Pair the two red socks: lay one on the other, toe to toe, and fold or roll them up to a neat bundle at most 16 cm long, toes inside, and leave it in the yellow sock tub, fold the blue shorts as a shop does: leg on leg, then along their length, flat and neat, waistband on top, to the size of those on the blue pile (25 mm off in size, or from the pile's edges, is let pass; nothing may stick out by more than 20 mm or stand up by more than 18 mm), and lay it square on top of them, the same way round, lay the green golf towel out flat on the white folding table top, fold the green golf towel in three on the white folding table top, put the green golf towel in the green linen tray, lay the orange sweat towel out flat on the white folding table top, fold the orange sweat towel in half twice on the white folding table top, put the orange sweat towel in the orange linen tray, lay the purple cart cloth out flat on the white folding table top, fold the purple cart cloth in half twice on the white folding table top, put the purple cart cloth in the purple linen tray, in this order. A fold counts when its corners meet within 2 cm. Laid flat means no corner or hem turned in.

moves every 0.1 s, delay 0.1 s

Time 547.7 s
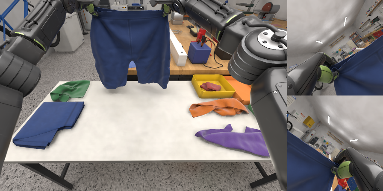C542 R527522428492571570492429570000t516541623i521555625m504554624r487550622l473552609e561524308 L445522428507571570493571430000t516458623i522444625m504446625r487450622l472448609e427535308 E500542

R502505494 L499505495
R502512493500501500500 L499512493
R501518490 L499518491
R500522487 L499522487e477516495
R500522482e523502497 L499523482
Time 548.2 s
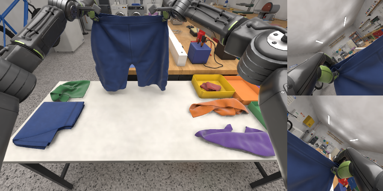C542 R527529426493570571492429570000t516541623i521555625m504554624r487550622l473552609e567524307 L444529426507570571493571430000t516458623i522444625m504446625r487450622l472448609e422539307 E500542

R501521477e525501495 L499521477499500500500
R502517472499499500500e527501494 L500518472499501500500
R502517470498499500500e527502493 L500516469498501500500
R503516470498499500500e524503493 L500516469498502500500
R503518471498499500500e522505493 L500518471498502500500
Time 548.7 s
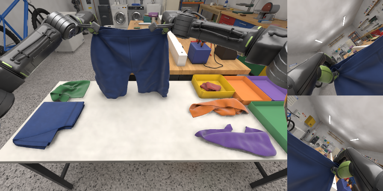C542 R526540414492571570492430571000t516541623i521555625m504554624r487550622l473552609e582525304 L444540414508571570492570429000t516458623i522444625m504446625r487450622l472448609e406549300 E500542

R502520473498498500500e520507494 L499520472
R502520474e518507494 L499518473498501500500
R502522474498499500500 L499521473498502500500
R502521474498499500500 L500521474498502501500
R502520473498499500500 L500521473
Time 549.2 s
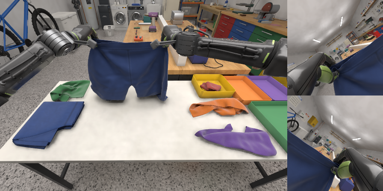C542 R527551400490573568489432572000t516541623i521555625m504554624r487550622l473552609e593528301 L444551400510573567489568428000t516458623i522444625m504446625r487450622l472448609e394556292 E500542

R502521474498499500500 L500521473498501500500
R502522475497499500500e512507495 L499521474497502500500
R502522475497498500500e511506495 L499521475
R502522475e511508495 L499521475497501500500
R501522475497499499500 L500522475497501501500
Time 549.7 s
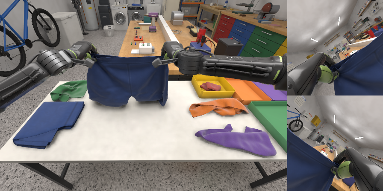C542 R527563388489575565487434574000t516541623i521555625m504554624r487550622l473552609e600533298 L444563387511575565487566426000t516458623i522444625m504446625r487450622l472448609e387562283 E500542

R501522476497499499500 L500522475497501501500
R501522476497499500500 L500522475497501501500
R501522476497499500500 L500522475497501500500
R501521476497499499500 L500522475497501500500
R501521476497499499500e506507497 L500521475497501501500
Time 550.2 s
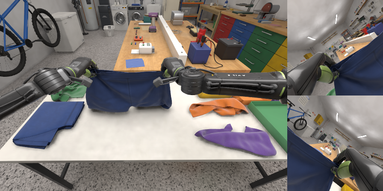C542 R526576375488579561485438577000t516541623i521555625m504554624r487550622l473552609e605538296 L444576375512579561485562423000t516458623i522444625m504446625r487450622l472448609e381565274 E500542

R501521476497498500500e505506497 L500522475496502501500
R501522476497498499500 L500522475496502501500
R501522476497499499500 L501521476497501501500
R501523476496499499500 L501522477497501501500
R500521477496498499500 L500521477496502501500
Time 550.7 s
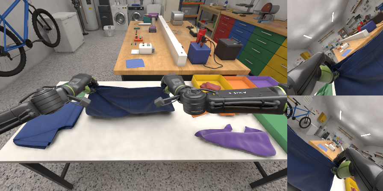C542 R527589362488582556482443580000t516541623i521555625m504554624r487550622l473552609e608543295 L444589362512582556482557420000t516458623i522444625m504446625r487450622l472448609e377567266 E500542

R500522477496498499500e503508498 L499521476496502501500
R501522477497498500500e502508499 L500522476496502501500e494497487
R501522477497498499500 L501522477496502501500
R501521477496498499500 L500520478497501501500
R500523476496499499500 L500523477496501501500
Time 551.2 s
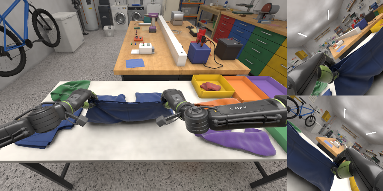C542 R526601350487586550478449583000t516541623i521555625m504554624r487550622l473552609e610548294 L444601350512586549478551417000t516458623i522444625m504446625r487450622l472448609e374566258 E500542

R500521477497499499500 L500521476497502501500
R500521477497498499500 L500521476497502501500
R501521476497498499500e502511498 L500522476497502500500
R501522476497497500500e501510498 L501521477497503500500
R501522477498497500500 L500521477497503501500
